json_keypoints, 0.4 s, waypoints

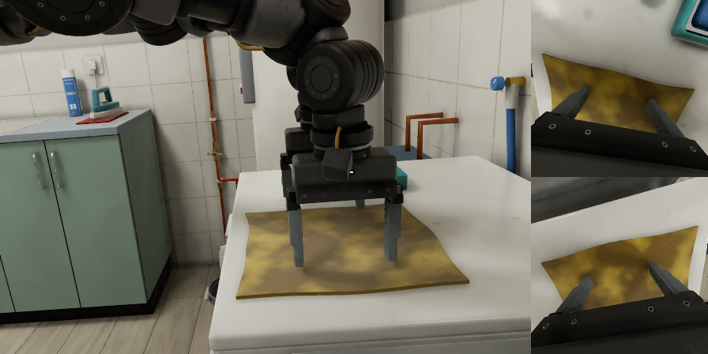R 674 -92 27, 0 0 -100, -100 0 0, 100. L 674 79 28, 0 0 -100, 100 0 0, 100. Camera 594 -564 266, -2 96 -28, 100 0 -7
{"right": {"points": [674.2, -92.1, 146.8, 734.1, -91.4, 26.7, 614.1, -91.7, 26.8]}, "left": {"points": [673.4, 78.4, 148.1, 733.8, 78.9, 28.3, 613.8, 78.4, 27.9]}}

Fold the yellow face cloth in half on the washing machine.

{"right": {"points": [673.7, -92.7, 140.8, 733.6, -92.2, 20.8, 613.6, -92.4, 20.8]}, "left": {"points": [673.2, 79.0, 142.2, 733.6, 79.6, 22.5, 613.6, 79.0, 22.0]}}
